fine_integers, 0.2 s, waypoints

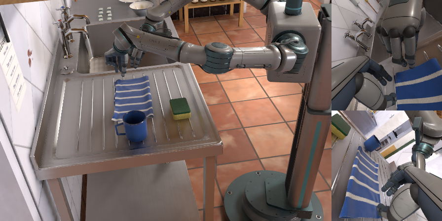R 668 99 979, 34 27 -90, 12 94 32, 26, tips 15 27 122, 24 68 123, 6 68 123, -8 31 78, -18 32 71. L 715 172 984, 6 5 -100, -63 78 0, 25, tips 15 -27 122, 24 -68 123, 6 -68 123, -9 -31 78, -18 -32 70. Camera 295 1423 1720, 16 -79 -59, -99 -15 -5
66800,9914,97920,2492,27777,4311,2613,1475,2678,12206,2363,6819,12288,625,6762,12304,-841,3139,7846,-1826,3184,7052,71537,17239,98351,-10198,28982,426,2549,1525,-2730,12237,2385,-6789,12283,604,-6770,12272,-907,-3143,7845,-1796,-3223,6970

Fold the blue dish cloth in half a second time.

66478,9681,98103,819,28104,3312,2632,1455,2667,12175,2367,6838,12291,623,6782,12310,-894,3142,7804,-1795,3204,7093,72123,15736,98441,-8620,29096,404,2550,1543,-2739,12239,2391,-6809,12286,602,-6790,12279,-915,-3133,7797,-1735,-3274,7017
